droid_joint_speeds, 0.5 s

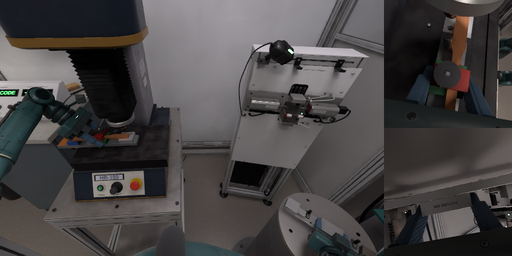R joints 31 72 -111 113 -26 -93 -29, 257 -479 -11, 60 -67 -43, 74 67 0, 62. L joints 58 32 -30 51 82 -101 -86, 574 273 173, -5 -63 -78, -100 6 2, 44. Torso joints 497. Base. Head -6 40. Camera 116 -8 584, 76 -8 -65, -10 -99 0

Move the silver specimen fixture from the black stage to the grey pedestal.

[0.00, 0.00, 0.00, 0.00, 0.00, 0.00, 0.00, 0.53, 0.06, -0.06, -0.03, -0.18, -0.04, 0.03, -0.10, 0.96, 0.000, 0.000, 0.000, 0.000, 0.00, 0.00]
